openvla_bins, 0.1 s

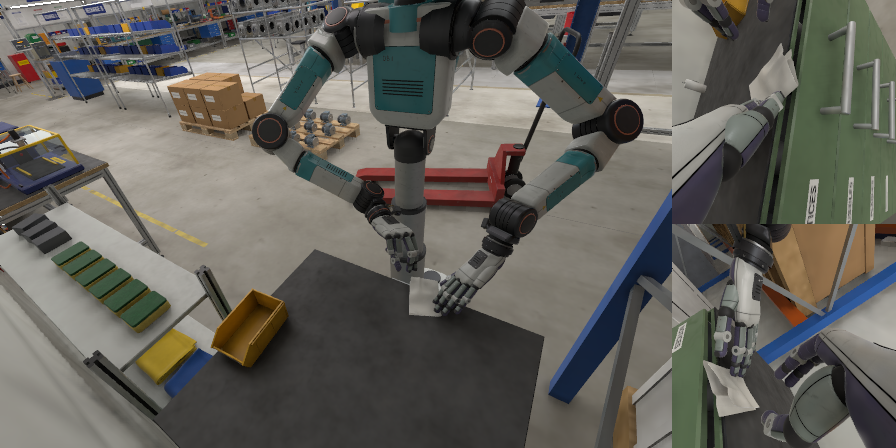R 172 105 789, 13 99 -5, 41 -10 -90, 36, tips 15 22 122, 23 73 123, 6 73 123, -9 31 78, -18 32 70. L 340 184 773, 28 88 38, 94 -33 6, 26, tips 55 -104 74, 27 -140 92, 5 -149 97, -18 -142 93, -39 -121 80. Camera 1643, -12 -78 -62

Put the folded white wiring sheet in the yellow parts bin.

134 122 132 123 142 130 100 128 128 128 128 128 128 128 128 128 128 128 128 128 128 128 128 128 128 128 128 128 62 128 128 128 128 128 128 128 128 128 128 128 128 128 128 128
